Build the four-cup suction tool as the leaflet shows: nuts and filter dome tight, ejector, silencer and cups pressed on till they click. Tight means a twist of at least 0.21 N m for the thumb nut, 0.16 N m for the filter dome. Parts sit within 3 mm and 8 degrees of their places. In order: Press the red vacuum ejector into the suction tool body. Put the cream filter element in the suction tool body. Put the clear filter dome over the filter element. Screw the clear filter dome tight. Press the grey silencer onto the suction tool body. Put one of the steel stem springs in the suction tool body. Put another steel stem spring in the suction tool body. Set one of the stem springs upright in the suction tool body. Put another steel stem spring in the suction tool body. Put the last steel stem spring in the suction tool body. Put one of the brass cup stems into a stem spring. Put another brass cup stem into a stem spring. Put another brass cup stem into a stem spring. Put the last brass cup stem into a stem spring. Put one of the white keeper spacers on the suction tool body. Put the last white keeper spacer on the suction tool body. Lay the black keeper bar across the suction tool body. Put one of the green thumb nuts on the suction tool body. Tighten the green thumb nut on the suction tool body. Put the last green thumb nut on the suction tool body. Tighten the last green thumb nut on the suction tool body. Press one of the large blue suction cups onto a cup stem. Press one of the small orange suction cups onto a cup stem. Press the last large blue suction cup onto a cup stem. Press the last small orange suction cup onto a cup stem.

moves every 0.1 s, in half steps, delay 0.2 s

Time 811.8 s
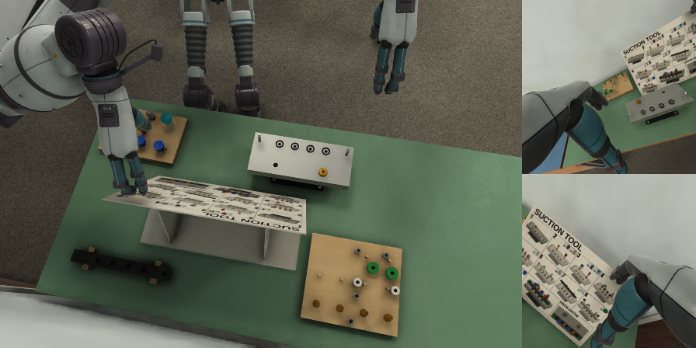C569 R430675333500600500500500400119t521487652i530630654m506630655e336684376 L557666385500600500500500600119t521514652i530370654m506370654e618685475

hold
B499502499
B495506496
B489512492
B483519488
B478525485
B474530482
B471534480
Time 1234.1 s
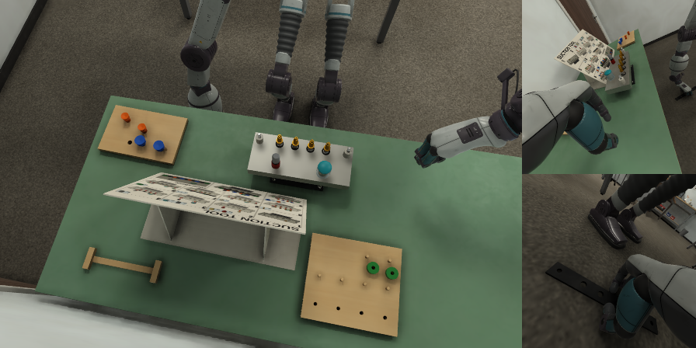C569 R454943474500600500596500527014t524534633i526581635m509555581e431780487 L596708344500600500597500525017t521468653i523416655m508445593e695660432

R500506500
R500506500
hold
hold
Rt501504499i501494498
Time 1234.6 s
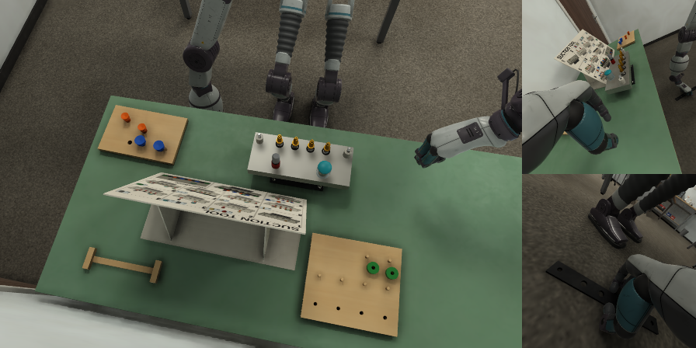C569 R454944474500600500596500527014t524534633i526581635m509555581e433781486 L596708344500600500597500525017t521468653i523416655m508445593e695660432

Rt501509497i502490496m500500501
Rt501514495i502486494m500499500
Rm500500499
Rm500500498
Ri503486494m500501498
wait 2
R500502502
R500500502
R500498502
R500496500
R500492500
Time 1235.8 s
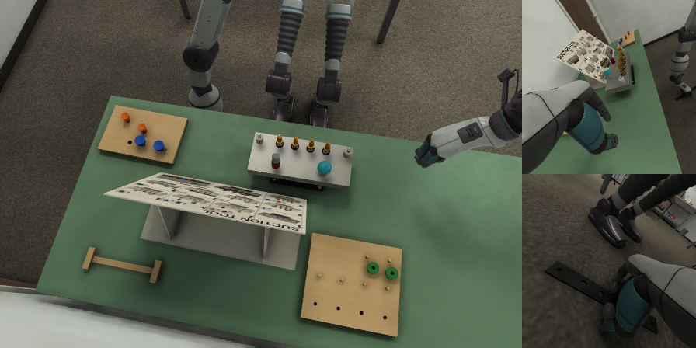C569 R454944474500600500596500527014t524534633i527580635m509556579e432781487 L596708344500600500597500525017t521468653i523416655m508445593e695660432

R500490498
R498488500
R500488500
R500488502
R500488500
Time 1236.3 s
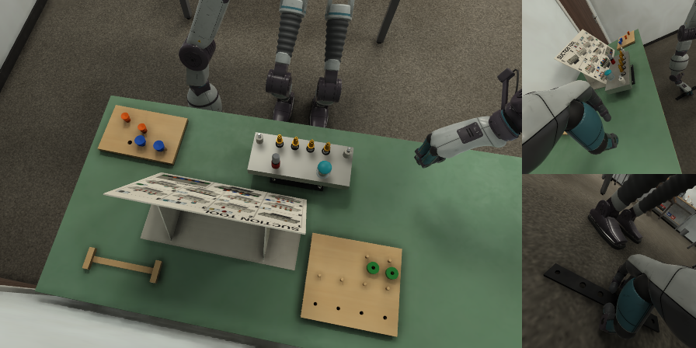C569 R454942474500600500596500527014t524534634i527580635m509556579e427778487 L596708344500600500597500525017t521468653i523416655m508445593e695660432

R498488502
R500490500
hold
hold
R500498500
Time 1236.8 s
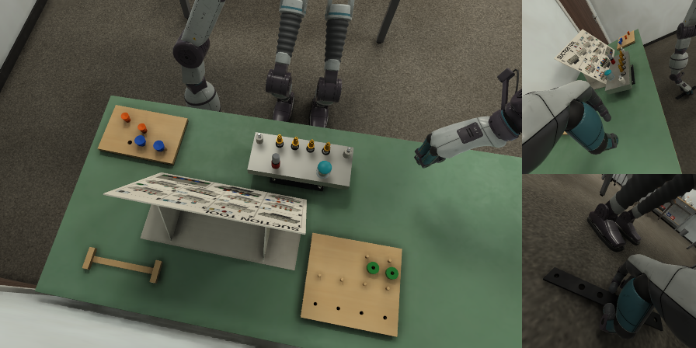C569 R454939474500600500596500528014t524534634i527580635m509556579e423776488 L596708344500600500597500525017t521468653i523416655m508445593e695660432

hold
hold
R500500500t503514494m500500499
hold
R500498500
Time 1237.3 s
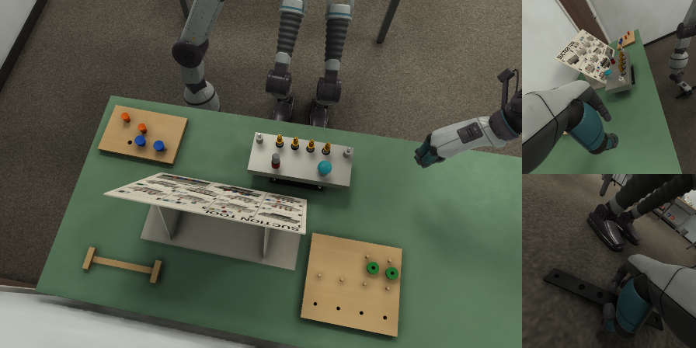C569 R454939474500600500596500527014t524534634i527580635m509556579e423776488 L596708344500600500597500525017t521468653i523416655m508445593e695660432

R500496500
R500494500
R500492500
R500490500
R500488500
